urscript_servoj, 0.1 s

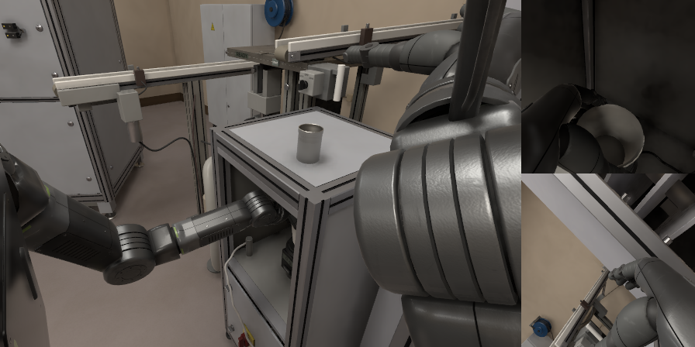R joints 57 19 -21 140 17 -72 109, 460 -55 739, 46 89 7, 84 -46 28, 96, tips 15 -12 123, 21 106 124, 4 106 125, -13 107 122, -28 104 102. L joints 33 13 -16 74 -2 -48 80, 673 231 194, 47 -42 -77, -67 -75 0, 79, tips 15 1 125, 21 -94 126, 4 -91 126, -12 -89 122, -27 -91 109. Torso joints 211. Camera 157 -206 760, 53 68 -50, 79 -61 2
servoj([1.0029, 0.3382, -0.3689, 2.4364, 0.3021, -1.2568, 1.8987]) # right
rq_move(0) # right
set_thumb([0.015, -0.012, 0.123]) # right
set_index([0.021, 0.106, 0.124]) # right
set_middle([0.004, 0.106, 0.125]) # right
set_ring([-0.013, 0.107, 0.122]) # right
set_little([-0.028, 0.104, 0.102]) # right
servoj([0.5758, 0.2330, -0.2709, 1.2899, -0.0273, -0.8302, 1.3894]) # left
rq_move(45) # left
set_thumb([0.015, 0.001, 0.125]) # left
set_index([0.021, -0.094, 0.126]) # left
set_middle([0.004, -0.091, 0.126]) # left
set_ring([-0.012, -0.089, 0.122]) # left
set_little([-0.027, -0.091, 0.109]) # left
set_torso([0.211])

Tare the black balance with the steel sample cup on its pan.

servoj([1.0038, 0.3380, -0.3688, 2.4370, 0.3022, -1.2582, 1.8989]) # right
servoj([0.4421, 0.2977, -0.2803, 1.5039, 0.0525, -0.8755, 1.3382]) # left
rq_move(84) # left
set_thumb([0.015, -0.007, 0.126]) # left
set_index([0.021, -0.088, 0.127]) # left
set_middle([0.004, -0.086, 0.125]) # left
set_little([-0.027, -0.092, 0.108]) # left
